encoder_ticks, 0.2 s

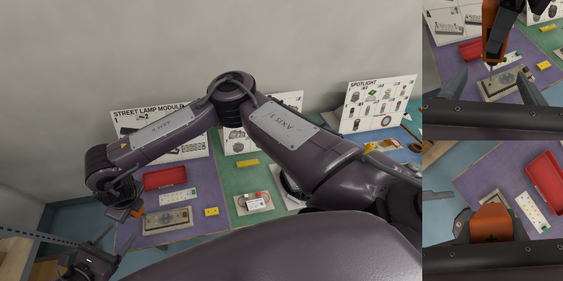R joints 84 -6 -105 90 -67 -15 135, 378 148 230, 15 16 -98, 75 -66 0, 42. L joints -42 83 -32 127 25 2 -140, 320 195 209, 65 -57 -50, -66 -75 0, 77. Torso joints 938. Base. Head -22 53. Camera 124 -24 818, 56 -23 -80, -37 -93 0
3005,1983,856,3068,1288,1874,3586,42,1570,2990,1689,3491,2333,2075,450,77,938,0,0,2048,1798,2651

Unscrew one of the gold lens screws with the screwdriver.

3002,1983,854,3067,1290,1872,3584,32,1570,2990,1689,3490,2334,2075,450,77,938,0,0,2048,1799,2650
